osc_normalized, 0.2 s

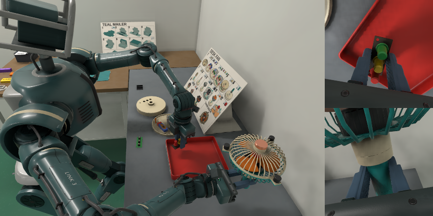R 643 -280 127, 99 13 1, 13 -99 -1, 29. L 468 -52 55, 0 1 -100, 45 -89 -1, 25. Base. Camera 332 -642 673, 8 80 -59, 100 -10 1

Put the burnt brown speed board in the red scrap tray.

[0.000, 0.000, 0.000, 0.000, 0.000, 0.000, 1.00, -0.017, 0.004, -0.096, 0.000, 0.000, 0.000, 1.00, 0.000, 0.000, 0.000]
